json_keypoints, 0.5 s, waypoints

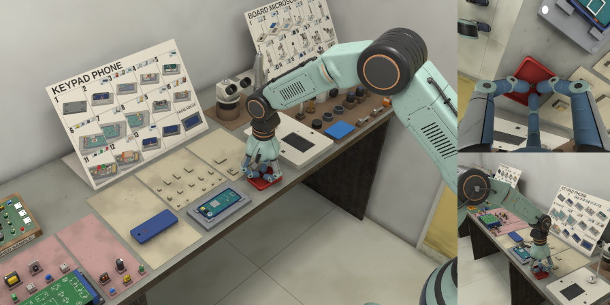R 519 -119 10, 1 -5 -100, 94 -33 2, 14, tips 0 -16 133, 12 7 133, -13 7 133. Camera 159 778 866, 36 -69 -63, -89 -46 0
{"arm": {"points": [518.0, -113.3, 130.4, 502.3, -113.3, 10.1, 534.9, -124.8, 10.9], "thumb": [0.0, -16.5, 133.2], "index": [12.5, 7.1, 133.4], "middle": [-13.0, 7.4, 133.1]}}

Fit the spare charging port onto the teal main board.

{"arm": {"points": [518.0, -113.2, 144.7, 500.2, -112.5, 24.5, 537.1, -125.4, 25.3], "thumb": [0.0, -17.0, 132.1], "index": [15.0, 8.6, 132.5], "middle": [-15.7, 8.6, 132.9]}}
